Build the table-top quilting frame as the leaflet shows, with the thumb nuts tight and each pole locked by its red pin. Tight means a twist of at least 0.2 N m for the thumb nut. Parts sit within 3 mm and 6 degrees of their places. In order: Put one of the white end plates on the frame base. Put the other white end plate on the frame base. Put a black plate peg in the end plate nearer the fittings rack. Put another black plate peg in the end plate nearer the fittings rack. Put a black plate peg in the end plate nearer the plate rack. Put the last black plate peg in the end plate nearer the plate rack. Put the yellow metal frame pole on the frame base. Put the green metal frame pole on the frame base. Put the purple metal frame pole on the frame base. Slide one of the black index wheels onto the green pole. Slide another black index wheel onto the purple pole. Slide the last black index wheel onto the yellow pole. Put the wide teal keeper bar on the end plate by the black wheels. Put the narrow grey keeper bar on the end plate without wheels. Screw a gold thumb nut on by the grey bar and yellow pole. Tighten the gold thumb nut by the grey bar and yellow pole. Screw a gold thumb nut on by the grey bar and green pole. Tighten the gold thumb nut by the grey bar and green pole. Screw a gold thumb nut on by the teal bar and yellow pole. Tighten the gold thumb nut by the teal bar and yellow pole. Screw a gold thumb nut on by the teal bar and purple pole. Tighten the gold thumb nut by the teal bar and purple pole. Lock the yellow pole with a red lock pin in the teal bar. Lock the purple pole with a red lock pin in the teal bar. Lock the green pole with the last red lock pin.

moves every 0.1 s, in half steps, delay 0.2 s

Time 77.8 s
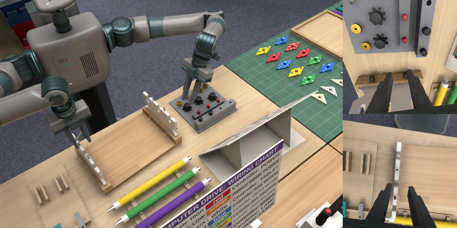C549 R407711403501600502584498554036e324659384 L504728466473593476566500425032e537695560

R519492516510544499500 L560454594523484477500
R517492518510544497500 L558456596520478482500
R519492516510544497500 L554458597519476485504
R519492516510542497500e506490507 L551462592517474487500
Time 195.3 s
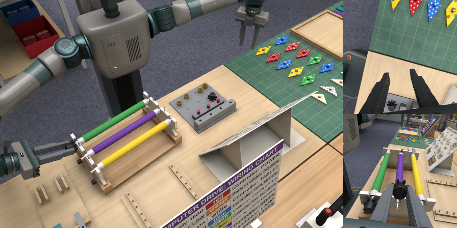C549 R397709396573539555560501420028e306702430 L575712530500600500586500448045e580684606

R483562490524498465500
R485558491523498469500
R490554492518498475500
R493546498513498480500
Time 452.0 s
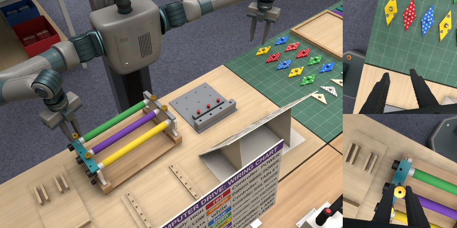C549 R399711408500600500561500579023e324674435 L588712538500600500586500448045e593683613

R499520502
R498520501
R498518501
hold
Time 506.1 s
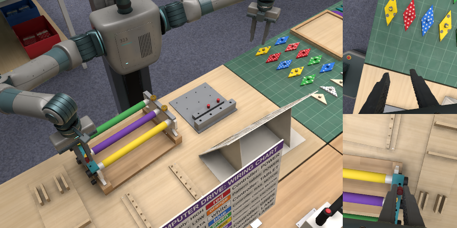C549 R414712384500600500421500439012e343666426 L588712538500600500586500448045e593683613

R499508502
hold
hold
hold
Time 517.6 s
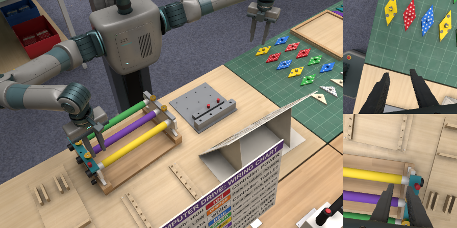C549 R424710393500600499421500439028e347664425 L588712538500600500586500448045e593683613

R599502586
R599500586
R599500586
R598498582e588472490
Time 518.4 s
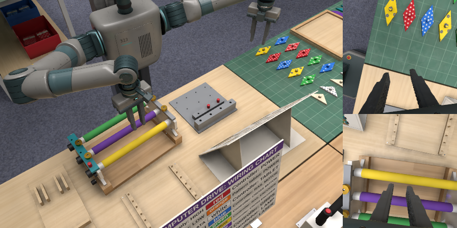C549 R458710421500600499421499439028e372655421 L588712538500600500586500448045e593683613

R596500583e604476510
R595500581
R595498581
R598498582
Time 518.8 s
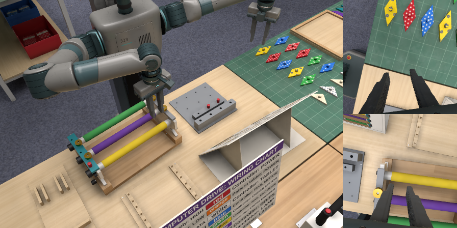C549 R475710435500600499421499439028e389651422 L588712538500600500586500448045e593683613

R596496583
R594496583
R594498583
R596500583
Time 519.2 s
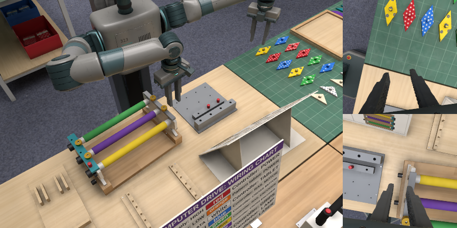C549 R491710448499600500421499439028e407647426 L588712538500600500586500448045e593683613

R595500581
R595500579e606492551
R586508571
R576520561
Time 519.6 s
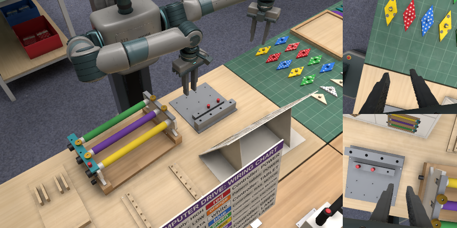C549 R507710461500600500421499439028e425645432 L588712538500600500586500448045e593683613

R564540547
R555556537
R544568528
R537572521
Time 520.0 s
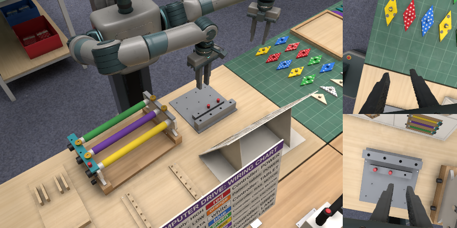C549 R520715471499600500421499439028e440646440 L588712538500600500586500448045e593683613

R525570516
R515568511
R506566507
R499566504
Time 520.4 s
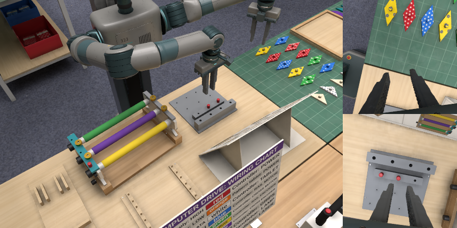C549 R527726475500600500421500439028e448652442 L589712538500600500586500448045e593683613

R498564501
R498562501
R498550501
R497538503
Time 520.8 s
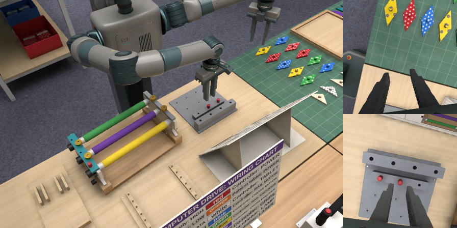C549 R527738475500600500421500439028e450658441 L588712538500600500586500448045e593683613

hold
R496508501
hold
hold
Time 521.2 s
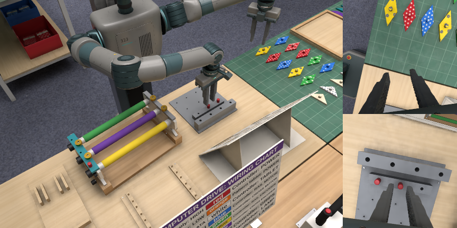C549 R527744475500600500421500439028e451662440 L588712538500600500586500448045e593683613

hold
R498498501
hold
R498498499
hold
R498496499
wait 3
R496510501500500500503
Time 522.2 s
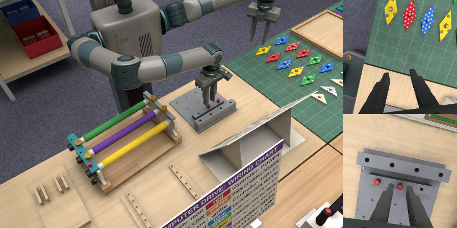C549 R527744475500600500421500439028e451662440 L588712538500600500586500448045e593683613

R494520502500500500497
R494528502
R495528503
R496526501
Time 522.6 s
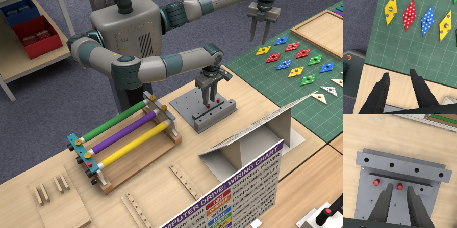C549 R527745475500600500421500439025e451663439 L588712538500600500586500448045e593683613

R496522501
R496520501
R497516503500500500503
R497512503
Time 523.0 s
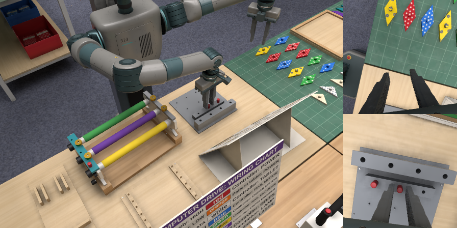C549 R527750475500600500421500439025e452665439 L588712538500600500586500448045e593683613

R499504502500500500496
R498500501
R498498501
hold
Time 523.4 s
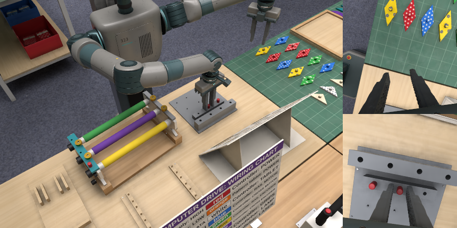C549 R527753475500600500421500439025e452667439 L588712538500600500586500448045e593683613

hold
hold
hold
R498498501499500498476
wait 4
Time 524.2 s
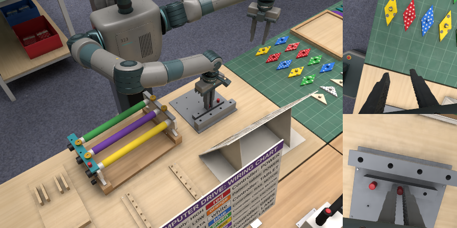C549 R527753475500600500421500439013e452667439 L588712538500600500586500448045e593683613

hold
R496488501
R496480501
R496470501
R496468501
R496468501
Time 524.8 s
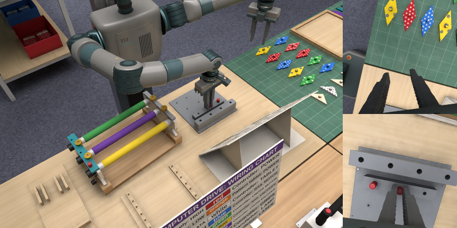C549 R527751475500600500421500439012e452666439 L588712538500600500586500448045e593683613

R498468501
R499462502
R499454502
R499438502
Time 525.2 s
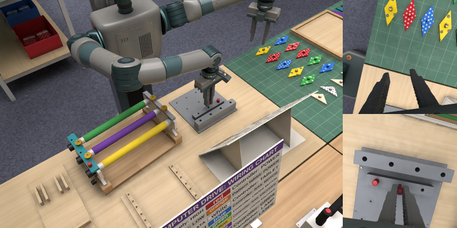C549 R527747475500600500421500439012e451663439 L588712538500600500586500448045e593683613

R496422501
R496406501
R492398500
R480396493
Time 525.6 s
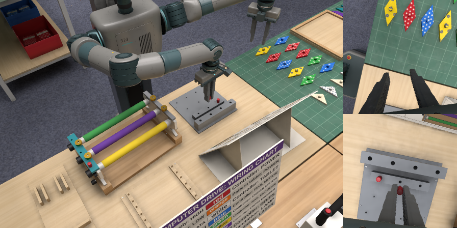C549 R527737475501600500421500439012e450659440 L588712538500600500586500448045e593683613

R463400485501500502500
R446404475e447448493
R433410466
R423420460
